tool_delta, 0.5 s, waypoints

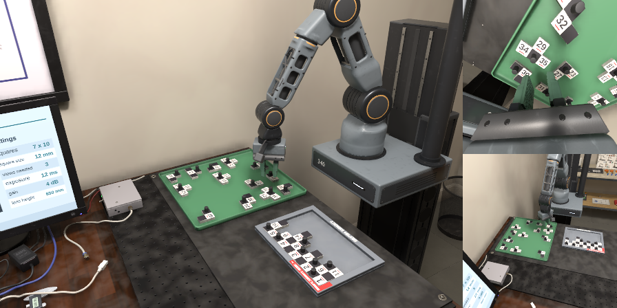R 96 585 1033, 0 100 -1, -98 0 20, 27. Base. Camera 1441, -2 45 89, 100 4 0

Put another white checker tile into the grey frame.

R362565510499499523500 B500500500
